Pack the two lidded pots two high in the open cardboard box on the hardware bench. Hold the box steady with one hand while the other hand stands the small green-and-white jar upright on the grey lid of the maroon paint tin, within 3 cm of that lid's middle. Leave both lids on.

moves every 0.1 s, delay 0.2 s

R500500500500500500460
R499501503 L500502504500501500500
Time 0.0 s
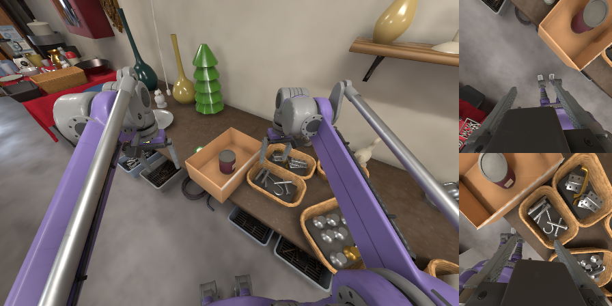C547 R543616350500600500599500516080e542559246 L446605331500600500599500516080e456559230

R499502508501499500500 L499505511501503500500
R498504517502496501500 L498509523503506499500
R496505526503494502500 L497514534504510498500
R494507534504492503500 L497518541505513497500
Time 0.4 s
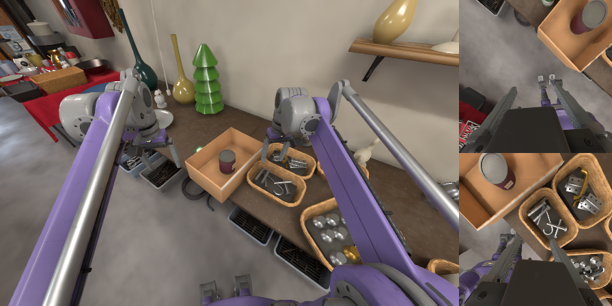C547 R542617353499600502598500518049e542559249 L446607337501600502599499511080e455559234

R493508540505490503500 L497519544506516497500
R493509543506488503500 L498518543507517497500
R493509543507488504500 L498517541507516497500
R493508541508487504500 L498516538507516497500
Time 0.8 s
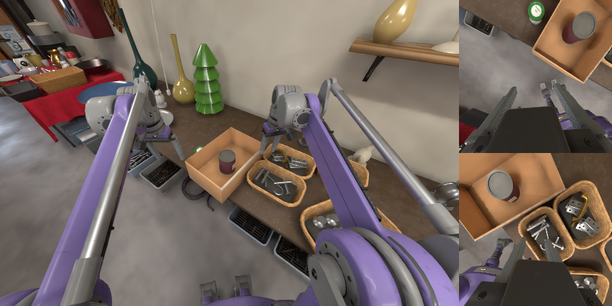C547 R539621370494600508595503532040e543562261 L445615354506599510599495488080e454562246

R493508540508487504500 L498515537508517497500
R493508539507487504500 L498515536508517497500
R493508540507487504500 L498516536507517497500
R493509540507487504500 L499517536507517497500
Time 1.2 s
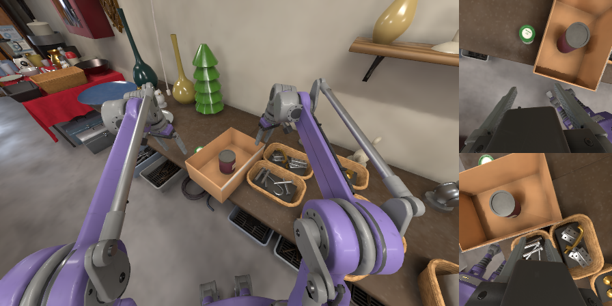C547 R536624387486598516586504550040e543567273 L444622371514597518593493463080e451566258

R493510541507487504500 L500518536507516497500
R493512541507488504500 L501519535507516497500
R492514541507488504500 L503521534507517496500
R493515536506489504500 L504524534507517496500
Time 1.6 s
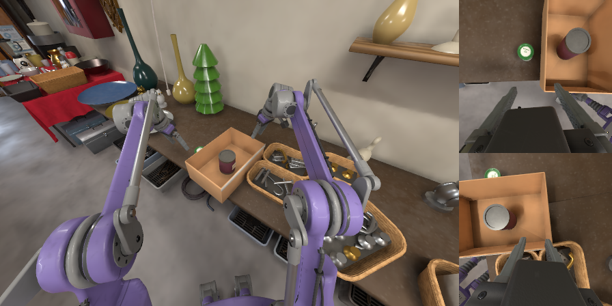C547 R533629405477595522575503566040e544576287 L444630386523595522580494441080e448574271

R494517530505492503500 L506527534507516497500
R496516521504495502500 L509532532507516497500
R498513511503496501500 L512536531507516497500
R500508504 L513538527505512498500
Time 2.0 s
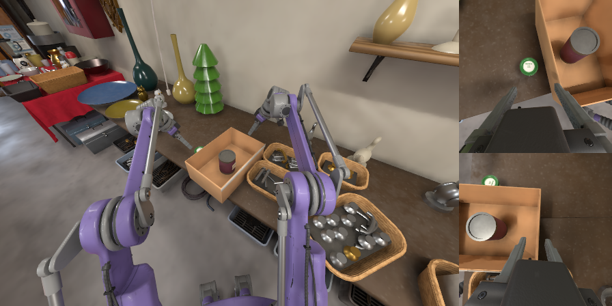C547 R531636418470592525566501576040e545586298 L447642400534591524563497422080e445586283

R500504501 L514538522503507499500
L512531515502503499500
L508520508
R500499499 L505511503500500500500
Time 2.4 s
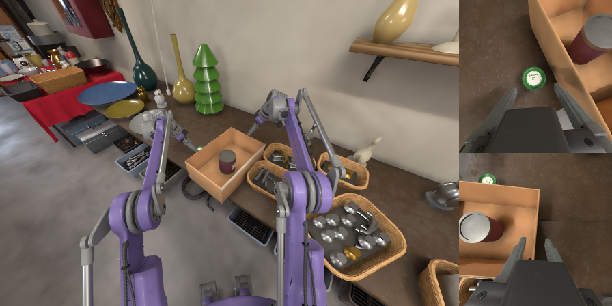C547 R531638419469591526564500577040e546586299 L452657410539589524552500415080e445597293

L503506501
hold
hold
R500501500 L500501501
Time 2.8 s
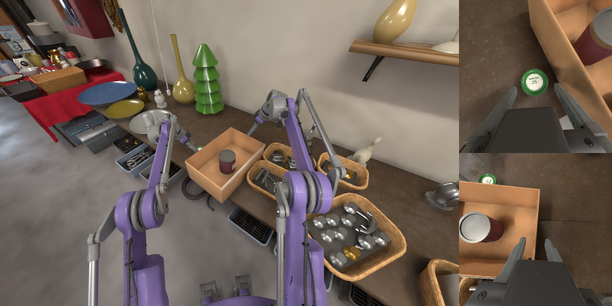C547 R531638419469591526564500577040e546586299 L454661411539589524552500415080e446598294

R500506500 L502505502
R500513501 L505511504
R500520502 L507518506
R500524502500500501490 L509522507
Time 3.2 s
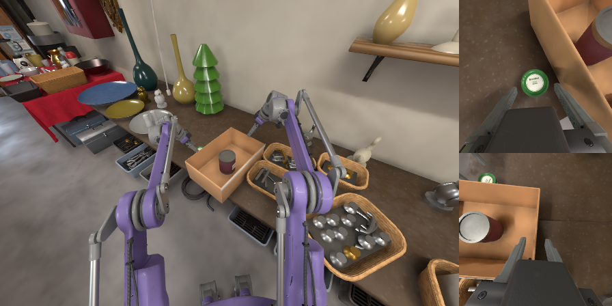C547 R531641419469591526564500577040e546586299 L455663412539589524552500415080e446600295

R500524501 L509522506
R500521500500500500480 L508519505
R500517499 L507515504
R500514499 L506512503
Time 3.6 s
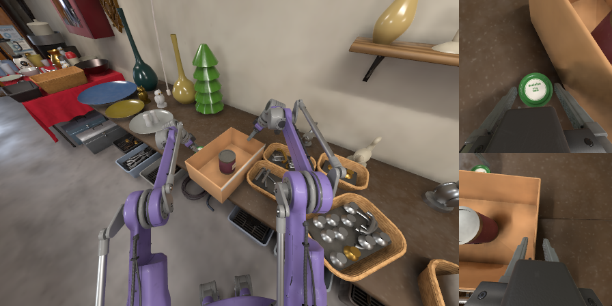C547 R531650419468591526564500577020e546586299 L458672415539589524552500415080e447604297

R500508500 L503507502
hold
hold
R500500500500500500480 L500500500500500500460
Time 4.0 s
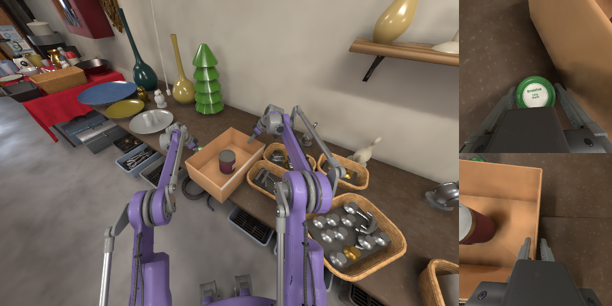C547 R531654419468591526564500577020e546586299 L460675416539589524552500415080e448606298

R500500500 L500500500500500500460
L500500500500500500460
L500500500500500500460
L500500500500500500490
L500500500500500500490
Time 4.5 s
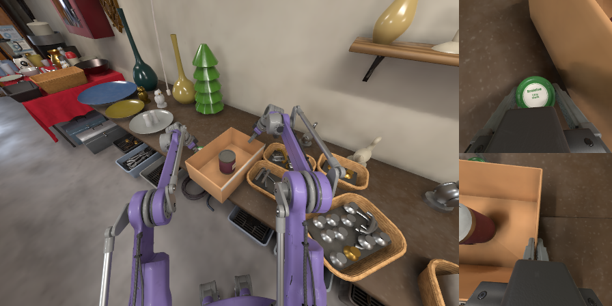C547 R531654419468591526564500577004e546586299 L460675416539589524552500415071e448606298

L500500500500500500490
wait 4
L500494500
L500486500
L500475499
L500465499500499500500
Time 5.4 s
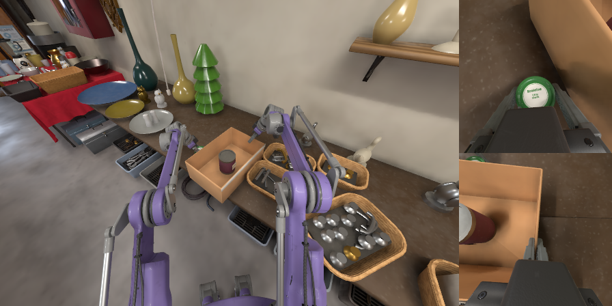C547 R531654419468591526564500577004e546586299 L460672416539589524552500415071e448605298

L500457498500496500500
L500452497500494500500
L500451494501493500500
L499452492501493500500
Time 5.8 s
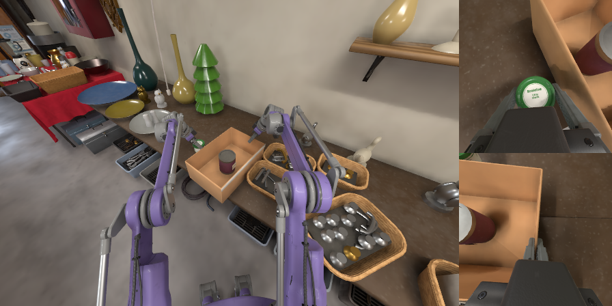C547 R531654419468591526564500577004e546586299 L460655415538589526556500417071e448601296

L499457490500494500500
L500463489500495500500
L500473489500497499500
L500483491500498499500
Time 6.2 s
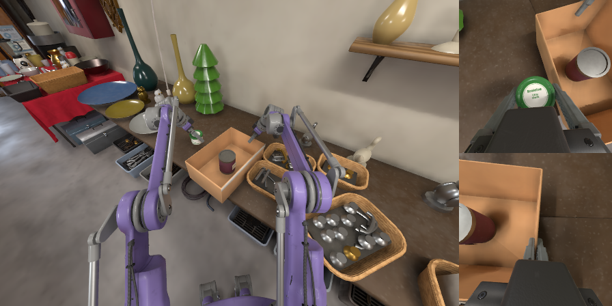C547 R531654419468591526564500577004e546586299 L460637411535589529564500423071e449594291

L500492496
hold
L500500500
hold
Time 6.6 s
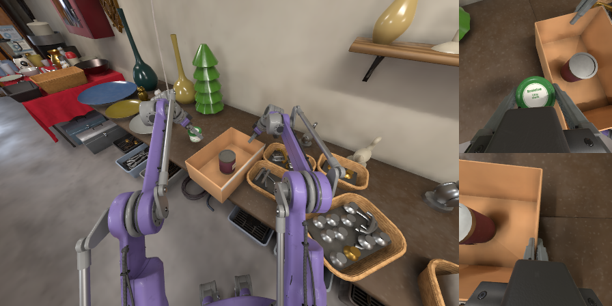C547 R531654419468591526564500577004e546586299 L460632409535589530565500424071e449591289

hold
L506499497
L513499494500499500500
L524500490500497501500
L534500486500495501500
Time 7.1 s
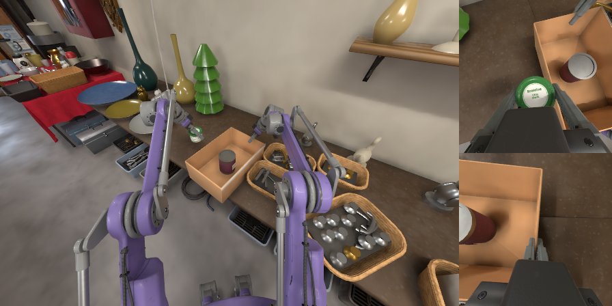C547 R531654419468591526564500577004e546586299 L462632407535589530565500424071e450588286

L541501483500493500500
L544502481500492500500
L545506481500493500500
L544510481499493500500
